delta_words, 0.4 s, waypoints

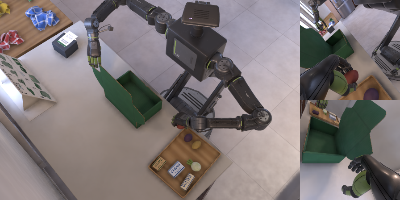R -279 1553 1155, 0 100 -8, 10 -8 -99, 51, tips 15 14 124, 21 80 125, 4 80 125, -13 81 122, -28 82 110. L 195 1609 779, 1 100 0, 67 0 -74, 34, tips 15 -22 124, 21 -70 126, 4 -72 126, -12 -68 121, -28 -68 109. Base. Camera 2506, 1 87 50, 100 -1 0

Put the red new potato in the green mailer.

R left 1 open 1t500500500i500500500m500499500r500500500l500500500 L left 111 up 27 away 98 tipaway 0 close 15t499483496i500510498m500505499r500502499l500499500 B500500500
